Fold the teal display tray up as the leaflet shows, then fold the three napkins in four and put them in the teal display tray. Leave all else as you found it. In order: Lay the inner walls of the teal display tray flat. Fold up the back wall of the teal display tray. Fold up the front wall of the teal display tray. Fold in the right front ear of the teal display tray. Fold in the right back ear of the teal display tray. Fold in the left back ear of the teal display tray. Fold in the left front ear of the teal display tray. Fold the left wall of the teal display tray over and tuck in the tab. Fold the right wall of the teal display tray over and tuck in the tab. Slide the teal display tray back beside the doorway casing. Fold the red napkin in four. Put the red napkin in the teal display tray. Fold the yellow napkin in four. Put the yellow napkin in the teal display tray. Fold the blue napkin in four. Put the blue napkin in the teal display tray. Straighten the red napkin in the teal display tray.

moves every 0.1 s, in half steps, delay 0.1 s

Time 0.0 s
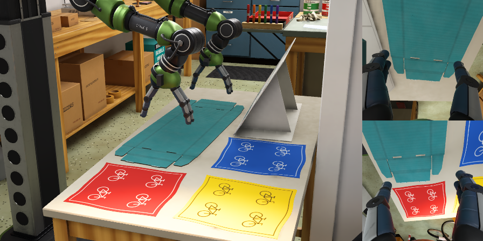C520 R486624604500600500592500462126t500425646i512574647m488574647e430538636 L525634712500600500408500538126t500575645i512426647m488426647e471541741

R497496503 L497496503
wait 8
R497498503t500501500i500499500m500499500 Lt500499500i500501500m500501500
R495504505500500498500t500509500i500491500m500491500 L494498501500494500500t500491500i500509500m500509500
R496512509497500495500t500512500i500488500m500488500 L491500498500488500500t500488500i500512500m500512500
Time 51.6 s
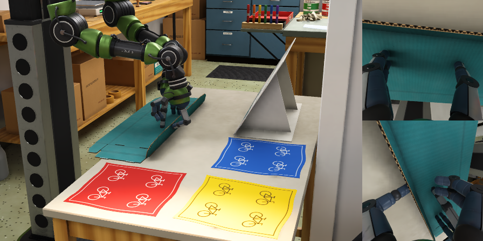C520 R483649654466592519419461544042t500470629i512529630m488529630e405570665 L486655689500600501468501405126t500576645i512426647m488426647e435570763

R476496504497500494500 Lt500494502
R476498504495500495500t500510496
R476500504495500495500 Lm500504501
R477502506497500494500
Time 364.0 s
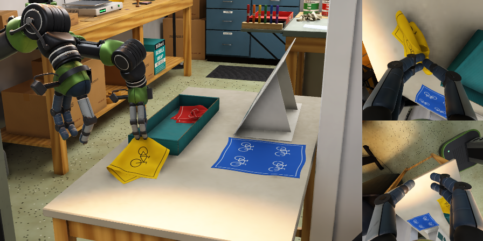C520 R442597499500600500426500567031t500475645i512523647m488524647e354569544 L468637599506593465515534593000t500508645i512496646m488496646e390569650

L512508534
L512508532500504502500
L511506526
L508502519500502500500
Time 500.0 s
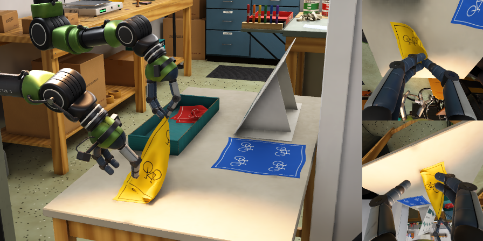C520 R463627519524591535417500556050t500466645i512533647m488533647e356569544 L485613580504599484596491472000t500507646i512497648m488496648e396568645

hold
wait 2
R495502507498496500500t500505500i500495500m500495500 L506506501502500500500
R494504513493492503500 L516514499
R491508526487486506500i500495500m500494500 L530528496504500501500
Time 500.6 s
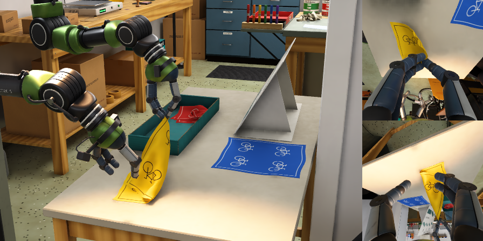C520 R462628520523591534417500556046t500468645i512531647m488531647e356569544 L486614580504599485596491472000t500507646i512497648m488496648e396568645

R490512534481482510500t500505500i500495500m500494500 L539540493507500503500
R487516539480480512500t500501500i500499500m500498500 L547546491509500502500
R487518541480478512500t500506499i500495499m500496499 L549548491509500502500
R490520545478478512500t500502500i500498500 L546550494509500502500
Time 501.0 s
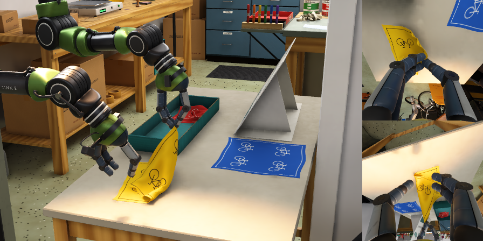C520 R460631526513596525411501545036t500473645i512526647m488526647e355569544 L494622579502599489596495471000t500507646i512497648m488496648e404567639

R493522550478480512500t500506499i500495499m500494499 L542552494509500502500
R498526553476482511500t500501500i500499500m500499500 L538554495509498502500
R502530555478486510500t500499500 L536556495510498500500
R504532556477486508500t500498501m500502501 L536560495510500500500
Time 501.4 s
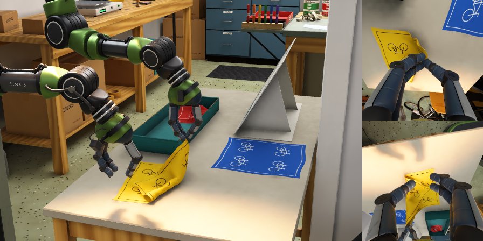C520 R460635533505599514407500536028t500477645i512523646m488522646e355569544 L500630578500600494596498472000t500507646i512497648m488496648e411566635

R504532554479488508500 L534560496508500501500
R504526546483490507500i500501500 L528550497506500501500
R504518534489494504500 L518534499504500499500
R502510520494496503500 L508518501504500499500
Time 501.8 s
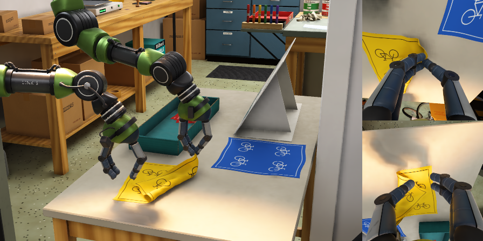C520 R460640541500600502404499529032t500475646i512523646m488524647e358569544 L506640577500600499596500472000t500507646i512497648m488496648e419563630

hold
hold
hold
hold
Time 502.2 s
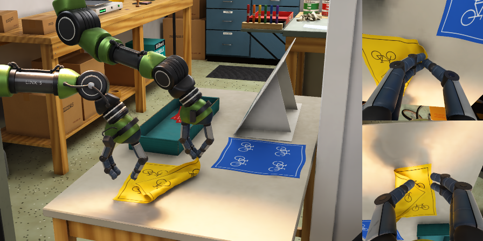C520 R460641543499600501404499528032t500475646i512524646m488524647e359568544 L507642577500600500596500472000t500507646i512497648m488496648e421562629

L498498500
Lt500498498i500500498m500500498
Lt500509499i500488499m500489499
Lt500517499i500481499m500481499
Lt500518500i500480500m500481500
Lt500511500
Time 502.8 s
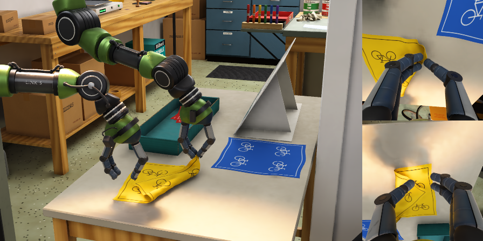C520 R461641543499600501404499528032t500475646i512524646m488524647e359568544 L507642577500600500596500472015t500518645i512486646m488485646e421562629

Li500494500m500494500
Li500498500
L498496502
L495486505
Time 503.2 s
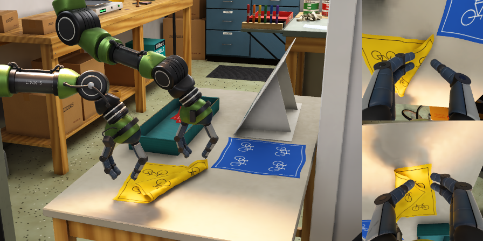C520 R461641543499600501404499528032t500475646i512524646m488524647e359568544 L507642577500600500596500472031t500525645i512476647m488476647e421562629

L490474512
L469462520
L448456528500498500500
L427462532500496500500
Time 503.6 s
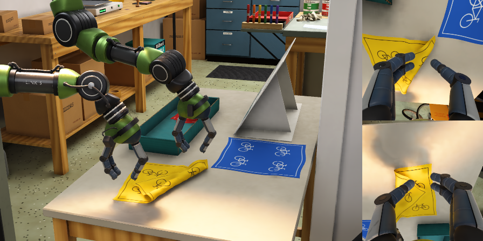C520 R461641543499600501404499528032t500475646i512524646m488524647e359568544 L504637579500600500596500472032t500525645i512476647m488476647e418563631

L417470534500494500500
L411488533500494500500
L408502531500494502500
L410516529500494502500
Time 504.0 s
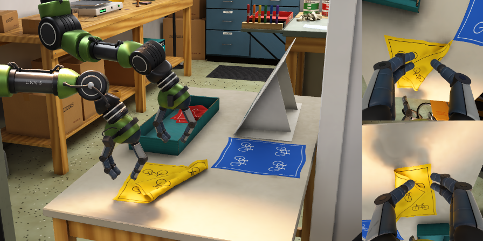C520 R460641543499600501404499528032t500475646i512524646m488524647e359568544 L490633585500600500597500475032t500525645i512476647m488476647e405567639

L412526531500492502500
L414532530500492502500
L420536529500492502500
L433530523500494500500
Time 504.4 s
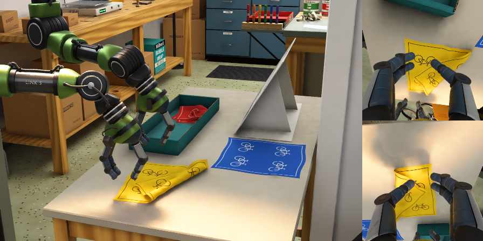C520 R461641543499600501404499528032t500475646i512524646m488524647e359568544 L475638590500600500598500479032t500525645i512476647m488476647e393569647

L450524517500496500500
L471514509
hold
hold
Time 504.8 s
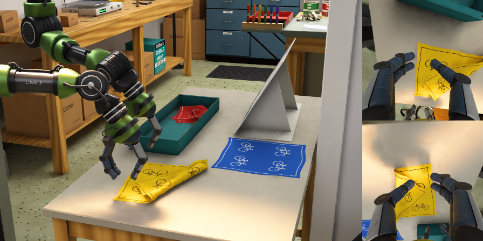C520 R461641543499600501404499528032t500475646i512524646m488524647e359568544 L467642593500600500598500481032t500525645i512476647m488476647e387568652

hold
L498498500
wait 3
L498498498
hold
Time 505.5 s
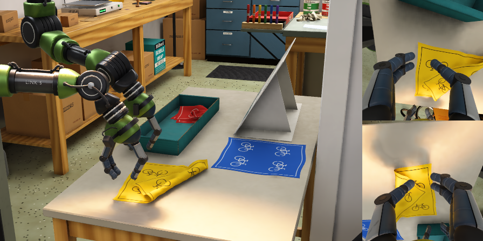C520 R461641543499600501404499528032t500475646i512524646m488524647e359568544 L467642592499600500598501481032t500525645i512476647m488476647e387568652

hold
hold
R498504502 L500504500
R498512502500498500500 L504510501
R498524502500494500500 L509520502500502500500
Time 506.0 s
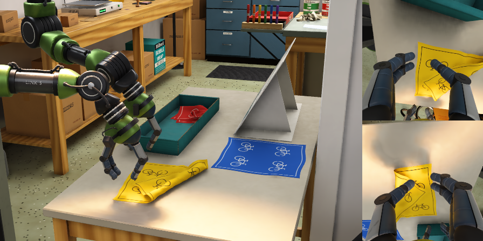C520 R461642543499600501404499528032t500475646i512524646m488524647e359568544 L467642592499600500598501481032t500525645i512476647m488476647e387568652

R498534502500492500500 L513530504
R496538503500490500500 L513536504500504502500
R496540503500492500500 L513538504
R496540503500494500500 L508538501
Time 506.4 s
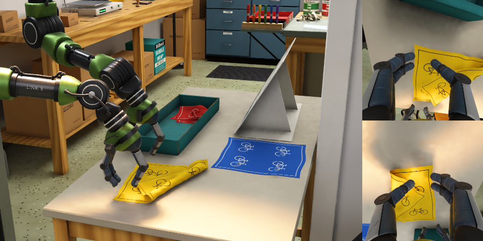C520 R460647543499600500403499523032t500475646i512524646m488524647e360568544 L469647593499600500598502480032t500525645i512476647m488476647e389569651

R498540500 L504538501
R498534500 L500532500
R498524498 L500524500
R498512500
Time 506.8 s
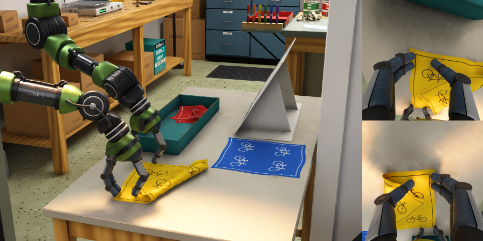C520 R460654544498600500402498522032t500475646i512524646m488524647e363568544 L471654593498600500598502479032t500525645i512476647m488476647e392569648

R498504500 L498506500
hold
Rt500499500
hold
Rt500504500i500497500m500495499 Lt500497500i500504500m500504500
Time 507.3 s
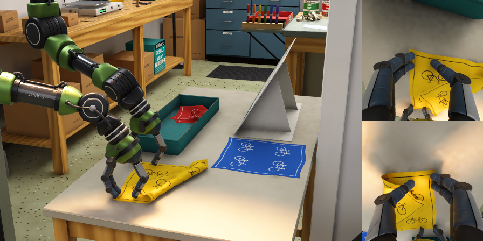C520 R460654543499600500402499522031t500476645i512524646m488524647e363568544 L471654593499600500598501479031t500525645i512476647m488476646e392569648

Ri500496500 Lt500496500i500505500m500505500
Rm500495500
Rt500504500i500496500m500496500 Lt500496500i500505500m500505500
Rt500504500i500496500m500496500 Lt500496501i500505500m500505500
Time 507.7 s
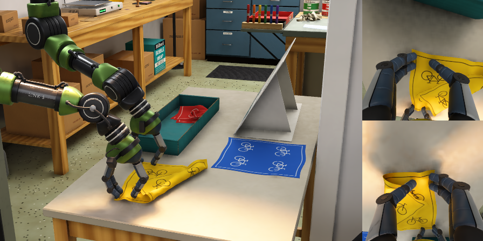C520 R461654543499600500402499522024t500479645i512520646m488519646e363568544 L471654592499600500598501479024t500521645i512481646m488480646e392569648

Rt500504500i500496500m500495500 Li500505500m500505500
Rt500504500i500496500 Lt500496500i500505500m500505500
Rt500504500i500496500m500496500 Lt500495500i500505500m500505500
Ri500496500m500495500 Lt500495500i500505500m500505500
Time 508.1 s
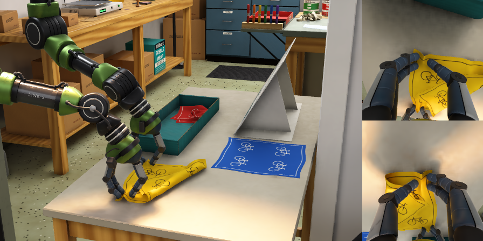C520 R461655543499600500402499522013t500484645i512515646m488514646e363568544 L471654592499600500598501479012t500516645i512487647m488486647e392569648

Rt500503500i500496500 Lt500496500i500505500m500505500
Rt500503500i500496500m500495500 Lt500496500i500505500m500505500
Rt500503500i500496500m500495500 Lt500496500i500505500m500505500
Rt500503501i500496500 Lt500496500i500505500m500505500
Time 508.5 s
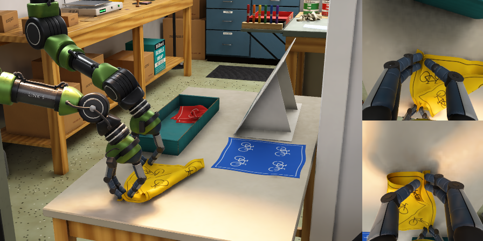C520 R460655543499600500402499522005t500488645i512511646m488509646e363568544 L471654592499600500598501479001t500511645i512493647m488492647e392569648

Rt500503501i500496500m500496500 Lt500496500i500505500m500505500
Rt500503500i500496500m500496500 Lt500496500i500505500m500505500
Rt500504500i500496500m500495500 Lt500496500i500505500m500505500
Rt500505500i500495500m500495500 Lt500497499i500503499m500503499
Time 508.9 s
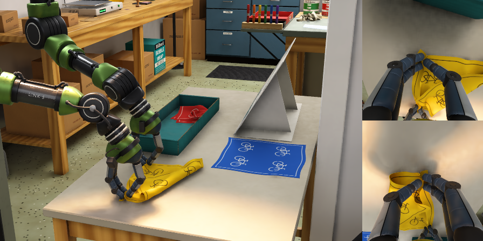C520 R461654543499600500402499522000t500490645i512507647m488506647e363568544 L471654592499600500598501479000t500509646i512495648m488495648e392569648

Rt500499500i500495500m500494500 Lt500493497i500506497m500506497
Rt500500499i500494499m500498499 Lt500491496i500507496m500507496
Rt500503499i500497499m500497499 Li500507497m500507497
Rt500508498i500496498m500495498
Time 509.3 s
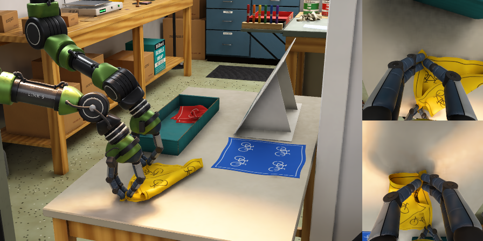C520 R460654544499600501402499522000t500489646i512505647m488504647e363568544 L471654592499600500598501479000t500509645i512496647m488496647e392569648

Rt500510497i500495497m500493497
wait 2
R498494500 L498490502
R498480498 L500474500
R502454498500500498500 L506450497500502498500
R506428497 L511428494
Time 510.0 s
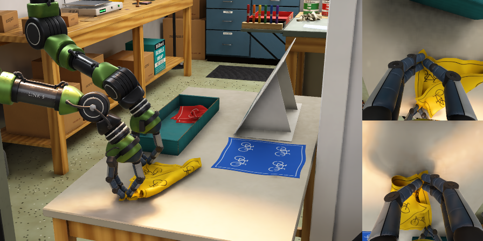C520 R461654543499600501402499522000t500490646i512506647m488505648e363568544 L471653593499600500598501479000t500508645i512497647m488496647e392569648

R511416494500502498500 L519416490499504496500
R515412491 L526412487500504498500
R520416488500504500500 L532412484500506500500
R524418485500506500500 L535412481500506500500
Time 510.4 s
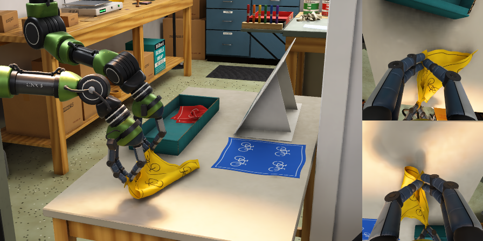C520 R463639542500600500403500522000t500492646i512505646m488504647e361568544 L474638591500600500597500477000t500508645i512497647m488496647e392569648

R525416483498506500500 L536412483500506500500
R525414483498506500500 L534412484
R525414483 L534412486500504500500
R530416484500504500500 L538414485502506500500
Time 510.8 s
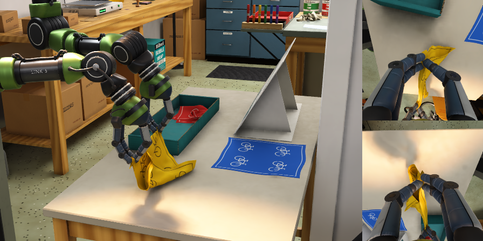C520 R467626540500600500403500526000t500492646i512505646m488504647e363568544 L480625588500600500597500474000t500508645i512497647m488496647e395568646

R536422483500506500500 L545420481500506500500
R543428482500506498500 L553426478500506498500
R551432478500506498500 L559432477
R557434477499504496500 L562438474499504496500
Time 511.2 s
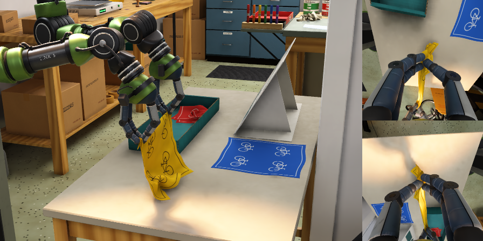C520 R473613537501600500404501529000t500492646i512505646m488504647e370567544 L488611585500600500596500471000t500508645i512497647m488496647e402568641

R559436479497504496500 L564440474499504496500
R559440479497504496500 L566440469499504494500
R559440479497504496500 L566440469499504496500
R559442479499504496500 L562442470499504496500
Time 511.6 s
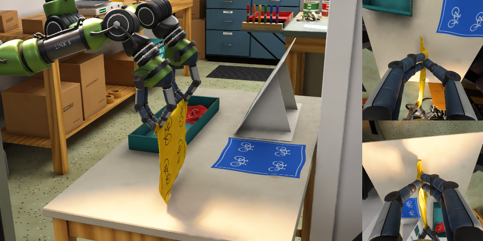C520 R485601533503600499405503531000t500492646i512505646m488504647e383564543 L501599580503600499595497469000t500508645i512497647m488496647e414564633

R547452481499504496500 L553454478497504496500
R534462486 L538466485
R517478493 L521480492
hold
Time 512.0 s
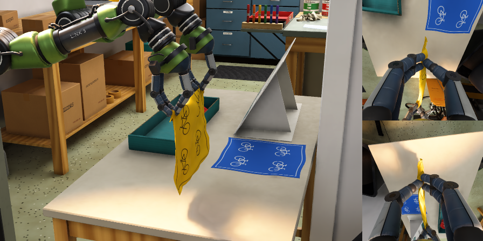C520 R493594530504600499406505533000t500492646i512505646m488504647e390562542 L509593576504600498594495467000t500508645i512497647m488496647e421562629

hold
hold
hold
hold
